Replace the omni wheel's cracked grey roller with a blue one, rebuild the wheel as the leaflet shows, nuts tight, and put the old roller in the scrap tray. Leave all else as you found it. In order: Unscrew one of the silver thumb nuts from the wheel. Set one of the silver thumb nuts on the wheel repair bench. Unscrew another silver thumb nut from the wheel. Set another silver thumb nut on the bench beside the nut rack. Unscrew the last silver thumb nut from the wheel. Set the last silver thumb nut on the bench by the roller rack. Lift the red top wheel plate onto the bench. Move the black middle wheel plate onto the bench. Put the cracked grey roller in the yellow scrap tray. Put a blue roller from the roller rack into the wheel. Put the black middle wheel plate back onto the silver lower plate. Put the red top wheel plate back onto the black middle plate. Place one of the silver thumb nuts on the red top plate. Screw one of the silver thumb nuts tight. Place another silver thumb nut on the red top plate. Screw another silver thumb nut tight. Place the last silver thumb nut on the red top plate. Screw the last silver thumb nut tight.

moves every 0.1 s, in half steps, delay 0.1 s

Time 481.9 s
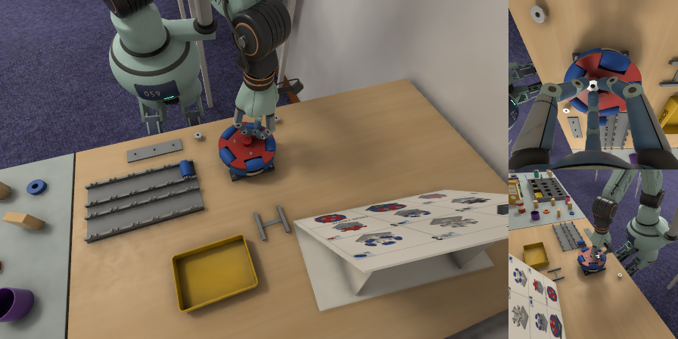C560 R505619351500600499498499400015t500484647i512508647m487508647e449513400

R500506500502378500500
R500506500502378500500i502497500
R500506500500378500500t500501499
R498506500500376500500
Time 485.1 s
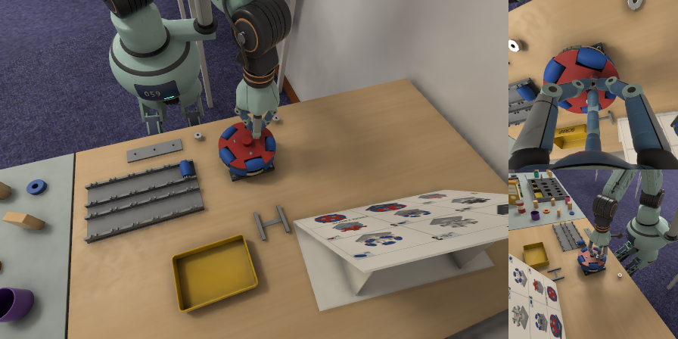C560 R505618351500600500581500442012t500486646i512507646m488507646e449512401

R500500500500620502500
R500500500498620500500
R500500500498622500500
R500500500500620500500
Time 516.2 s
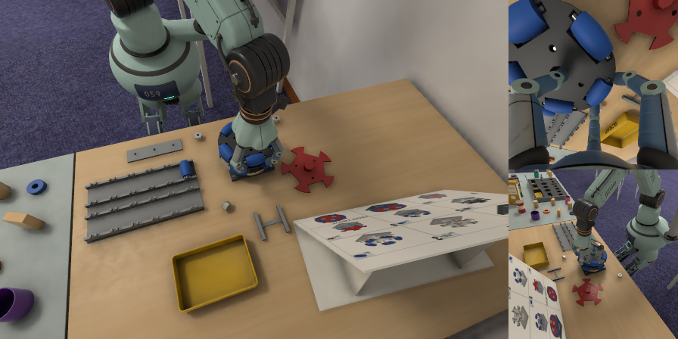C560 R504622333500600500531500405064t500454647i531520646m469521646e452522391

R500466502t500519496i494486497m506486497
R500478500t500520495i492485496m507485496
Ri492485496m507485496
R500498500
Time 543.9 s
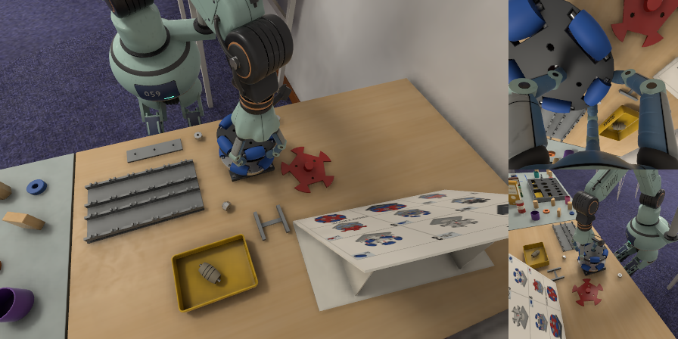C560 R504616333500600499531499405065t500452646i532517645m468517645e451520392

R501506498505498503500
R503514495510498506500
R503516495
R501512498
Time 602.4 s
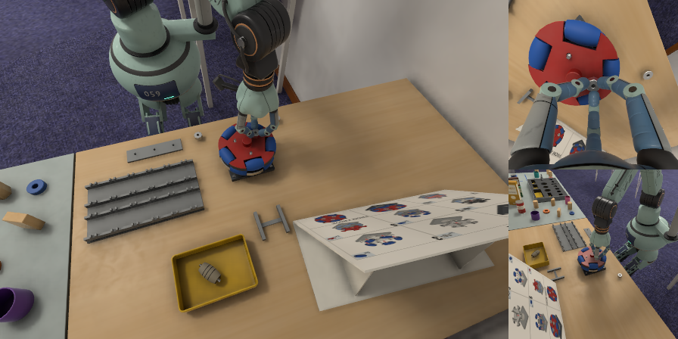C560 R505620351500600499590500543015t500485646i514508647m488508647e450513400

R500506498500618502500i499500500
R500506500500620500500
R498506500500620500500i498499499
R498506500500620502500t500501500i498499498m498497500
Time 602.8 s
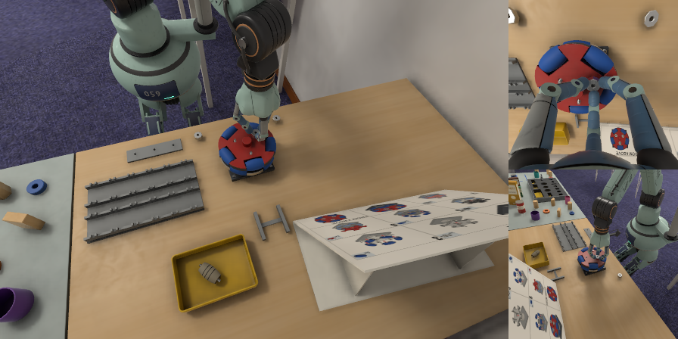C560 R506620350500600500595500469016t500484647i515509648m488508647e450513400

R500506500500620502500i498498498
R500506500500618502500t500502500i497498498
R498506500500618500500m497497501
R500506500500620500500i498498499
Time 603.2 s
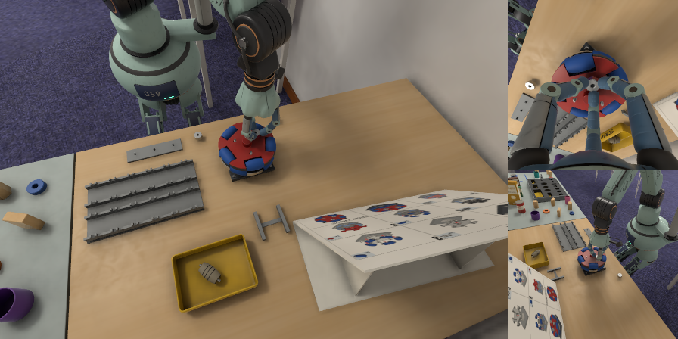C560 R505620350500600500537500407016t500484647i514509647m488508646e450513400

R500506500500620500500i497498499
R500506500500618502500t500503499
R500504500500620502500i496501499m501498499
R500506500499620502500i495502499m502498499
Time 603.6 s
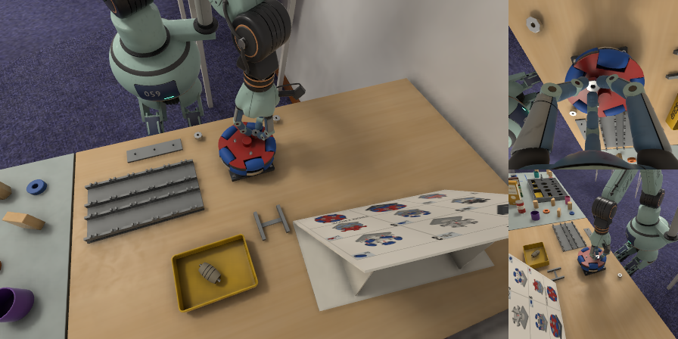C560 R505620351500600500452500412017t500484647i515505647m484508648e450513400

R498506499498620500500t500503499
R498504499500610500500t500504499i495502499m504499499
R498504500500572500500m504497498
Rt500504498i494503499
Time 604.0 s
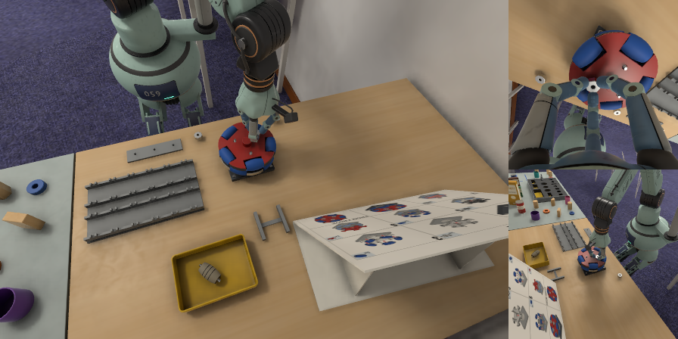C560 R505620350501600500401501485017t500484648i514507646m485510648e449513400

R500504500500506502500m504495498
Rt500505498
Rt500505498m504494498
R498504500500508500500i496500499m504494497
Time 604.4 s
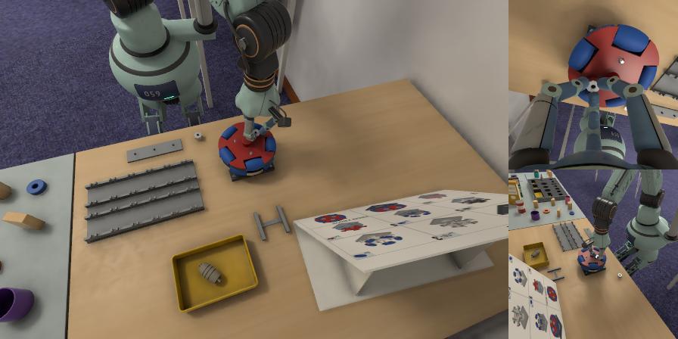C560 R505620350500600500400500490016t500484647i512508646m486510648e450513400

R498506500500544500500m504493497
R500506500500576500500m504493497
R500506500500560500500t500505497
Ri496500499m504496498
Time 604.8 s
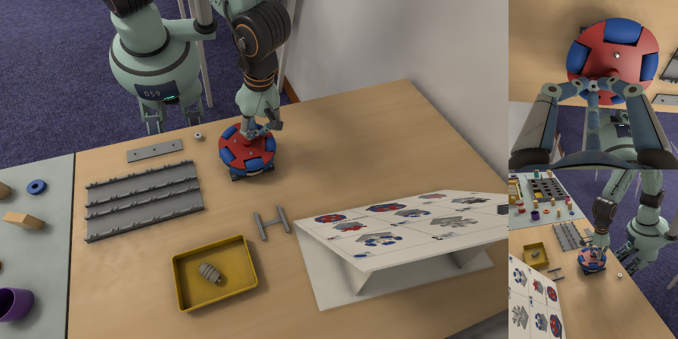C560 R506620351500600500402501518015t500485647i513508647m486507646e450513400

R498506500t500504498
hold
R498504500t500496499i502504499m498500498
R498492500t500493499i504505499m496502498
R492480502500494502500t500492500i506506500m495503499
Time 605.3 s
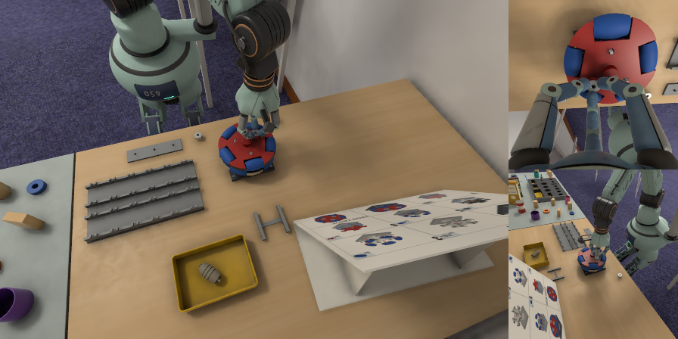C560 R505620351501600500404501528014t500485646i513508646m486506646e449513400

R464470511500462500500t500494501i505502501m495504501
R429470522500424500500i504500501m497504502
R406482527500402500500t500499501
R398498529502392500500
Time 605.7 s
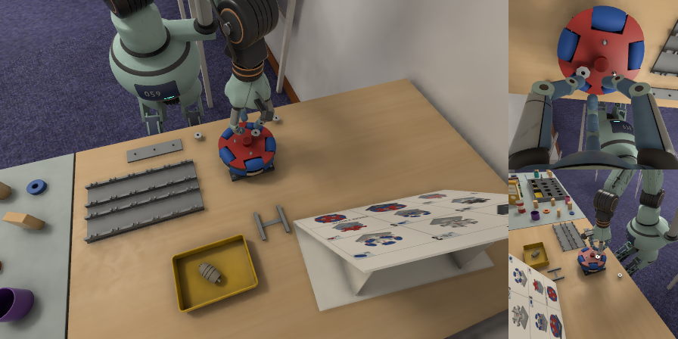C560 R495614354500600499400500490029t500477646i519512646m481510646e440506406

R400510529502388500500
R404522528500386500500
R412538526500386500500
R425554521500392502500
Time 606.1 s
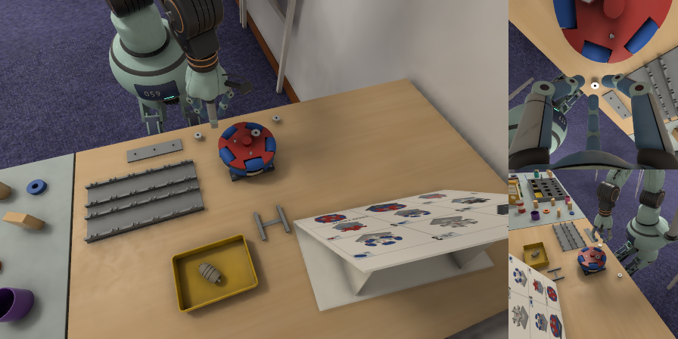C560 R476616359501600500433500426030t500477646i520512647m481511646e431501411

R452572514500416502500
R479576507500446502500
R494550501500474500500
R498518500500492500500
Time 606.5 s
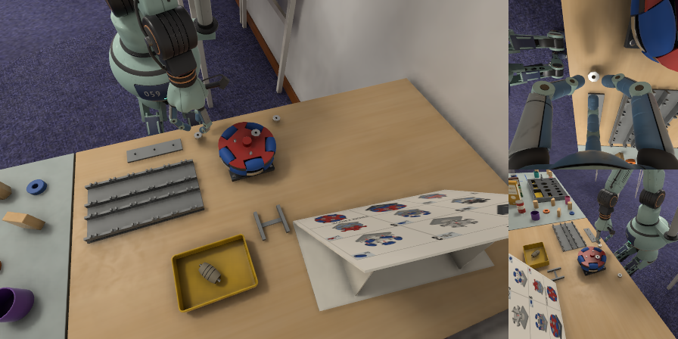C560 R465630362500600500488500401030t500477646i520512647m481511646e431502408

hold
hold
R501518498
R501532498
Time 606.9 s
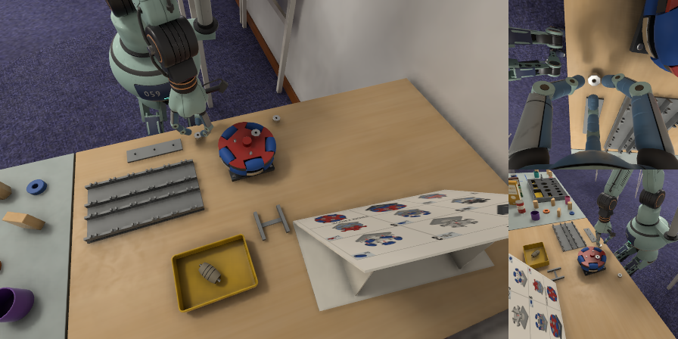C560 R465633362500600500492500400030t500477646i520512647m481511646e432504405

R501530498
R500520500t500504500i496497500m504498500
hold
Rt500504500i496497500m504498500
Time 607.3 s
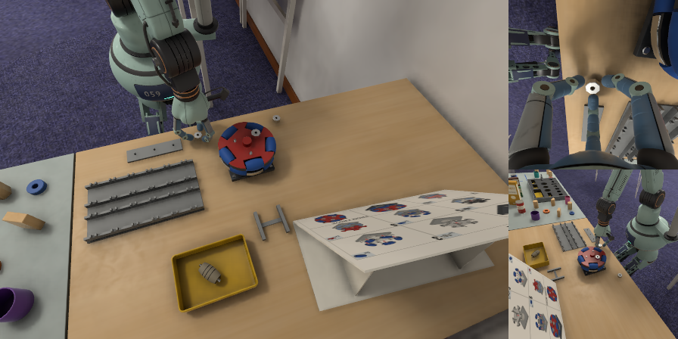C560 R465639362500600500491500400029t500478646i519511647m481511646e434506403

Rt500504500i495498500m504497500
Rt500504500i495498500m504497500
Rt500502499i496498498m503498498
Rt500508496i489494494m511494494
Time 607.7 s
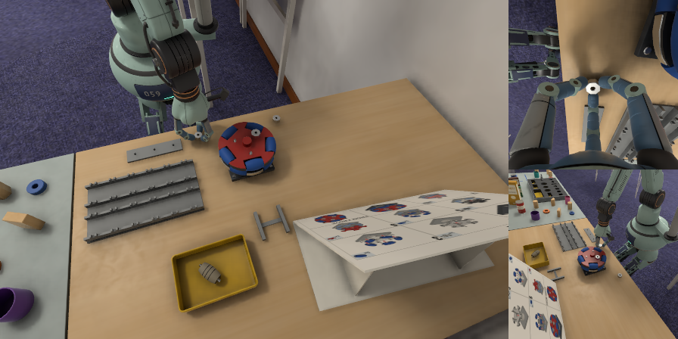C560 R465639362500600500491500400020t500482647i515509647m484509647e434506403

Rt500513493i482490489m518490489
Rt500515492i480489487m520489487
Ri481489488
Rm520489488
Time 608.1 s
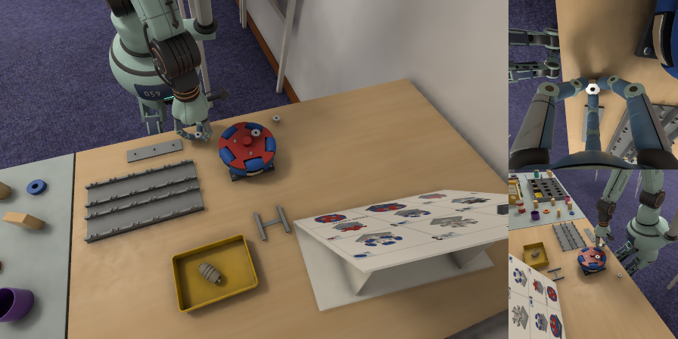C560 R465639362500600500491500400017t500483646i514507646m485508646e434506402

Ri482490489
Ri481491489
R500496500
R500468500500494500500
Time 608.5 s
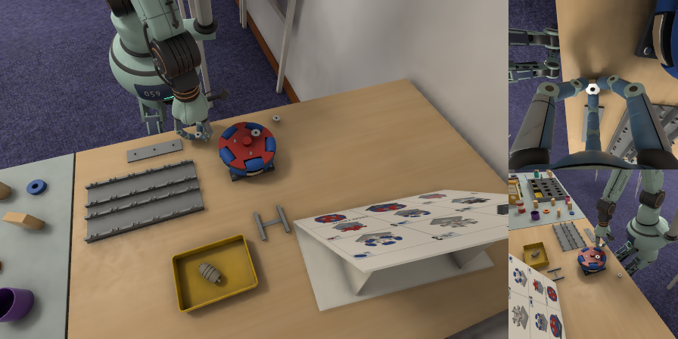C560 R465639362500600500491500400017t500483645i514507646m485509646e434506402

R501438498500486500500
R514420490500464500500
R530414478500438500500
R553426464502416500500
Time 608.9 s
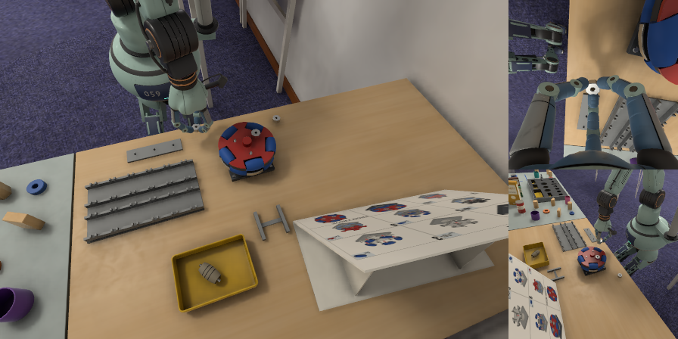C560 R466627361500600500505500400017t500484645i514507646m485509646e430502409

R570440452502400500500
R581462443500396500500
R588476439500396500500
R592490438500394500500
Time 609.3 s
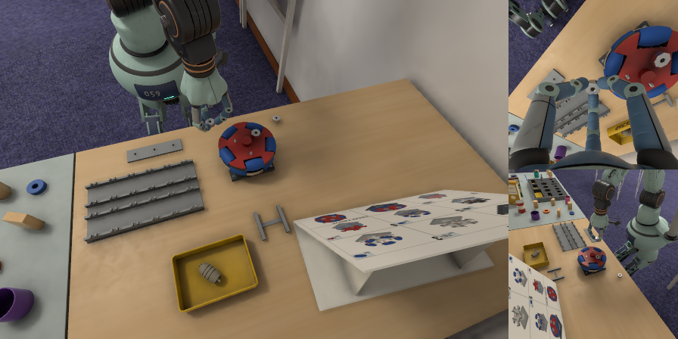C560 R479614352500600500568500426017t500484645i514507646m485509646e434503408

R592504438500394498500
R581522445500408498500
R563532455500428498500
R537524474500458498500
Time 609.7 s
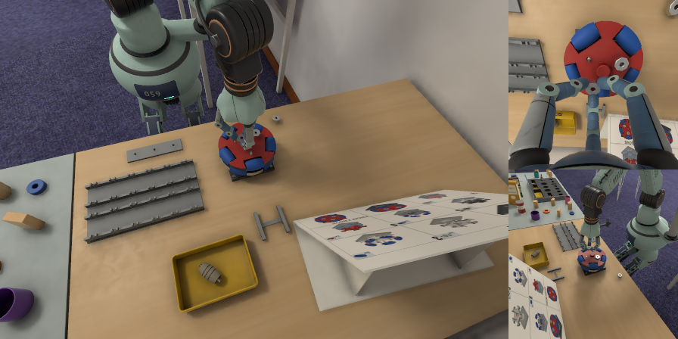C560 R499614339499600500600501493017t500484645i514507646m485509646e447514397

R512510491
hold
hold
hold
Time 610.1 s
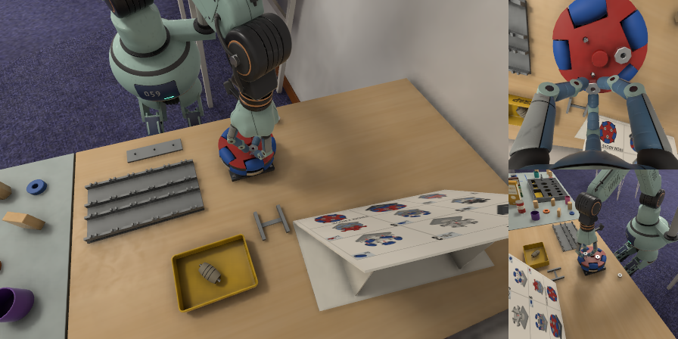C560 R503617336500600500599500511017t500484645i514507646m485509646e450519394

R495508505
R492512510
R496512507i481492489m519488488
R499510502
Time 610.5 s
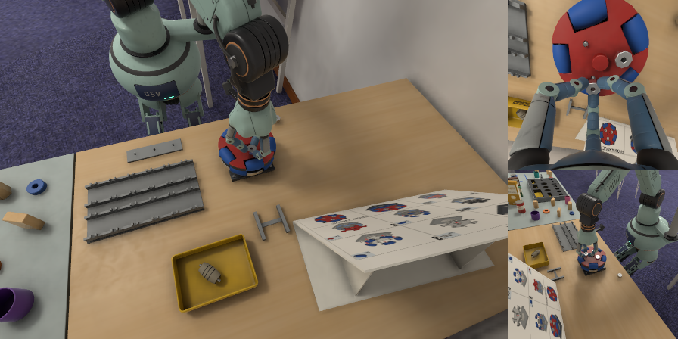C560 R503619337500600500599500511017t500484645i514507646m485509646e450518394

R500510500500498500500
R500508500500506500500
R500508500500538500500
R500508500500574500500
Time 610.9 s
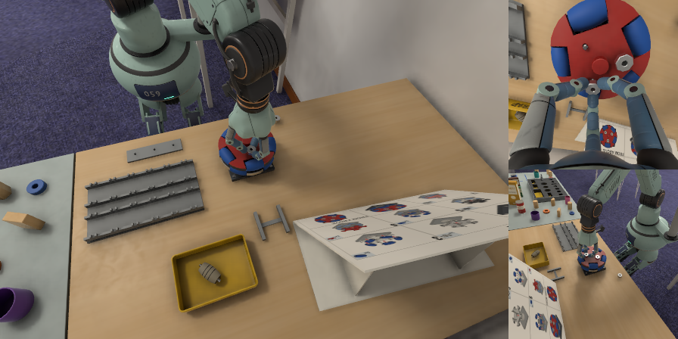C560 R502620337500600500600500510017t500484645i513508646m485508646e450518394

R500504498500590500500
R500504498500586502500t500510495i485494492m515491492
R500504498500556502500t500503499i495498498m505497498
R500504498500522500500t500499500i501500500m499500500
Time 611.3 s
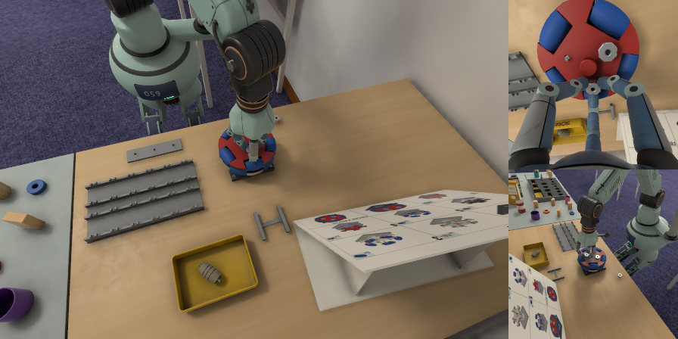C560 R502621337500600500588500453017t500484645i514507646m486509646e450518394

Rt500497500i502502500m497501500
hold
hold
Rt500501500
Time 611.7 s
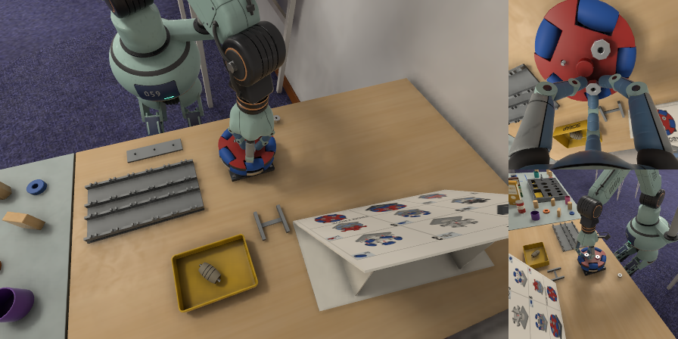C560 R502621337500600500583500445023t500481646i517509646m483510646e450519393

R500486500t500501500
R500474500500492500500t500502501i496499500m503499501
R500478500500456500500t500503501i500501500
R500492500500418500500t500503501m503498501
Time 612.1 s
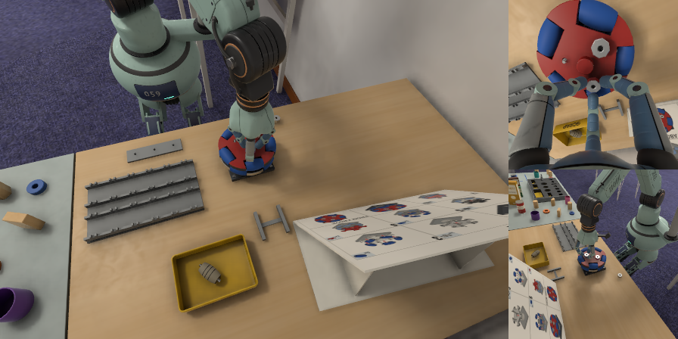C560 R502618337500600500585500447022t500481646i517509646m483510646e450518394

R500500500500400500500t500502499i496498498m504498498
R500500500500400500500t500508496i487492494m511493494
R500500500501398498500t500501500i497498501m501499500
R500500500501396498500t500503499i498499499m504498498
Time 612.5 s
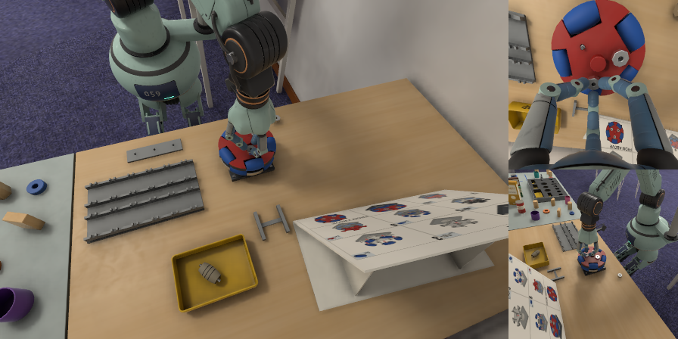C560 R502617337500600500598500520007t500488644i510505643m491505644e449517394

R500500500500396500500t500496502i505503503m496503503
R500500500500396500500i503502502m497502502
R500500500500398500500i502501502
R500500500500398498500t500500501
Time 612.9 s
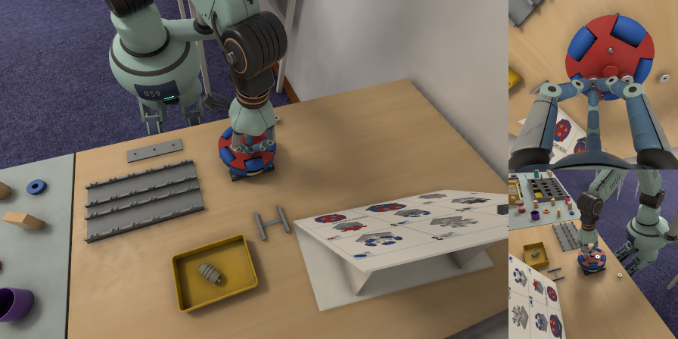C560 R502617337500600500563500577012t500485646i512507646m489507646e449517394

R500500502500396498500
R500500500500398500500
R500500500500398500500
R500500500500404500500
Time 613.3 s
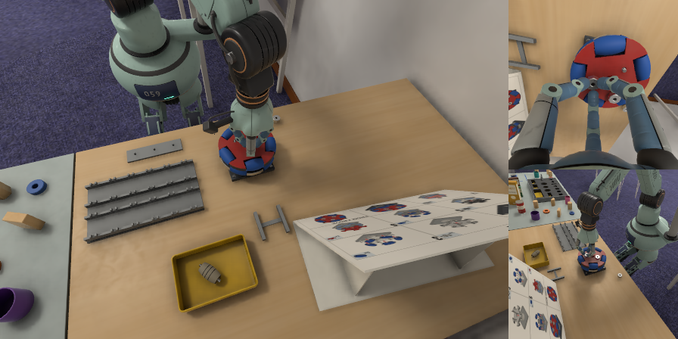C560 R502617337500600500492500600014t500485647i513507647m488507647e449517395

R500500500500442500500
R500500500500480500500
hold
hold
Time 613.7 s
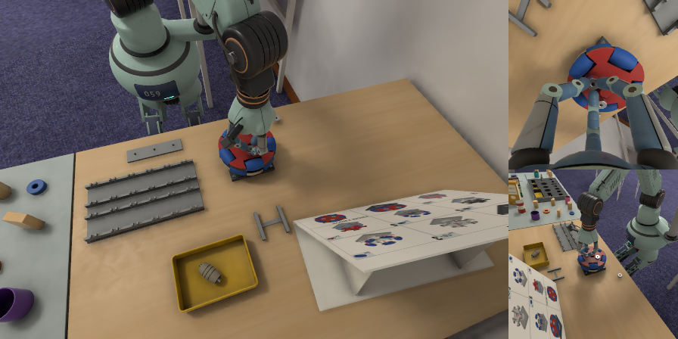C560 R502617337500600500449500586013t500485647i513507647m488507647e450517395

R500508498
R500514498500508500500
R500512500500550500500
R498510500500594500500t500499500
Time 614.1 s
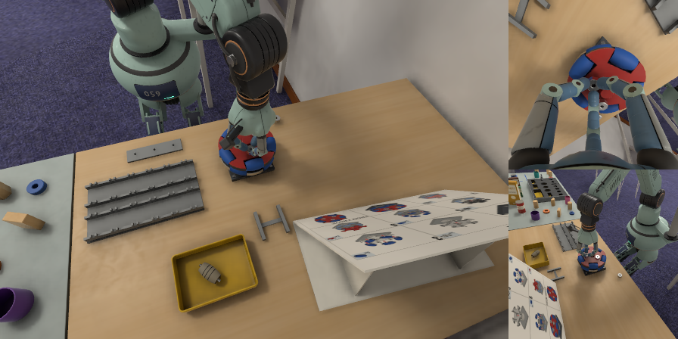C560 R502618337500600500454500589013t500486647i513507647m488508646e450518394

R498508499500616500500m498499501
R500508498500622502500
R500508500500624502500i500501500
R500508500500622502500m497498501
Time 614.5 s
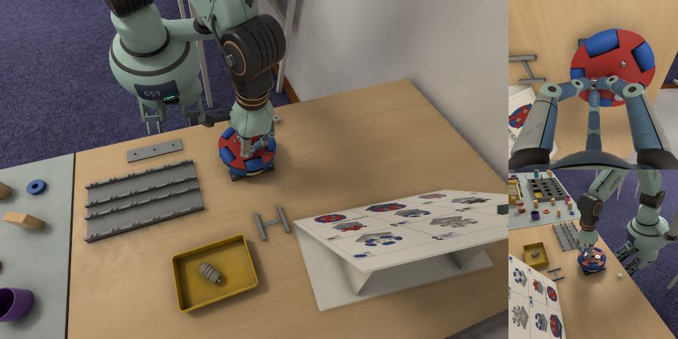C560 R502618337500600500536500593014t500485647i513507647m488509646e450518394

R500506500500622502500i499501500
R500506500500624502500m498498501
R500506500500622502500
R500506500500620500500
